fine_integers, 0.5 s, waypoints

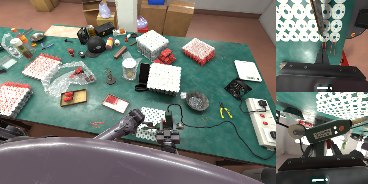R 378 -100 896, 97 5 -22, -12 94 -31, 54. L 340 100 768, 2 16 -99, -100 8 0, 1. Base. Head 12 58. Camera 120 14 1567, 52 11 -85, 21 -98 0
37829,-10020,89609,-3395,17685,-1912,5432,34041,10018,76755,-20468,22158,1624,76,0,0,0,2096,10110

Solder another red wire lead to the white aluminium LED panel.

38061,-9955,89644,-3410,17664,-1925,4454,34098,9805,76799,-20472,22159,1629,1603,-2,-10,-3,2082,10103
